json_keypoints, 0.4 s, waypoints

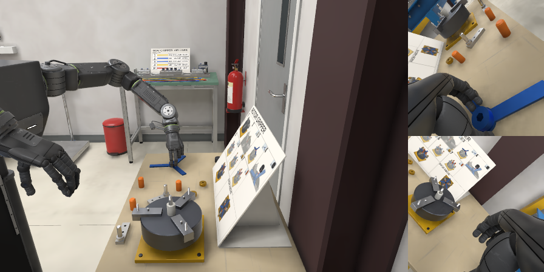R 442 -220 275, 0 0 -100, 91 42 0, 55, tips 12 5 105, 18 73 105, 3 73 105, -10 73 102, -23 75 91. L 426 388 19, 0 0 -100, -50 86 0, 38, tips 13 -13 105, 20 -64 106, 5 -63 105, -8 -34 55, -18 -33 50. Base. Camera 816 -560 542, -24 90 -38, 97 26 -1
{"right": {"points": [442.1, -219.8, 394.7, 408.2, -235.5, 274.6, 476.2, -204.1, 274.7], "thumb": [12.4, 5.5, 104.8], "index": [17.7, 73.2, 105.0], "middle": [3.4, 72.7, 105.4], "ring": [-10.4, 73.3, 102.2], "little": [-22.8, 74.6, 91.5]}, "left": {"points": [426.4, 388.7, 138.7, 411.9, 413.4, 18.6, 441.0, 363.3, 18.8], "thumb": [12.9, -12.7, 104.7], "index": [19.7, -64.0, 105.6], "middle": [4.9, -62.6, 105.1], "ring": [-8.5, -33.5, 55.0], "little": [-18.1, -32.7, 50.0]}, "base": [0.0, 0.0, 0.000]}

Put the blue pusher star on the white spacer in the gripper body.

{"right": {"points": [441.9, -220.0, 394.7, 408.2, -235.6, 274.7, 475.8, -204.3, 274.7], "thumb": [13.1, 5.7, 105.1], "index": [17.7, 73.2, 104.9], "middle": [3.4, 72.6, 105.4], "ring": [-10.5, 73.4, 102.2], "little": [-22.7, 75.3, 91.6]}, "left": {"points": [426.4, 388.2, 138.3, 415.9, 406.6, 18.3, 437.4, 369.5, 18.4], "thumb": [12.9, -20.0, 104.7], "index": [19.7, -54.6, 105.6], "middle": [4.9, -54.4, 105.1], "ring": [-8.5, -33.5, 54.9], "little": [-17.6, -32.9, 49.4]}, "base": [0.0, 0.1, 0.000]}
